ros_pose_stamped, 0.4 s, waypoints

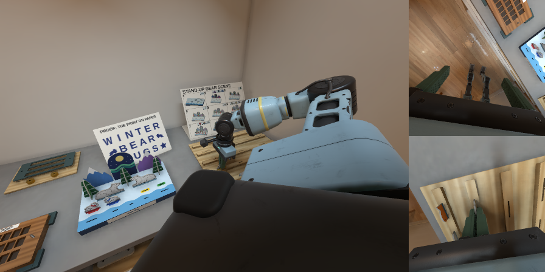R 271 -565 46, 1 1 -100, 77 -63 0, 3. L 494 125 331, 0 0 -100, 0 -100 0, 110. Base. Head -63 34. Camera 116 -79 541, 37 -74 -56, -89 -45 0
right_pose: {position: {x: 0.2709, y: -0.5649, z: 0.0456}, orientation: {x: -0.903, y: -0.429, z: -0.005, w: 0.001}}
right_gripper: {position: 0.0026}
left_pose: {position: {x: 0.4935, y: 0.1246, z: 0.3308}, orientation: {x: 1.000, y: 0.000, z: 0.001, w: 0.001}}
left_gripper: {position: 0.1100}
base: {forward: 0.0000, left: 0.0000, turn_left: 0.000}
head: {pan: -1.107, tilt: 0.594}

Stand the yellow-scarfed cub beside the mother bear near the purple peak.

right_pose: {position: {x: 0.2714, y: -0.5647, z: 0.0565}, orientation: {x: -0.904, y: -0.428, z: -0.006, w: 0.001}}
right_gripper: {position: 0.0003}
base: {forward: 0.0003, left: 0.0000, turn_left: 0.000}
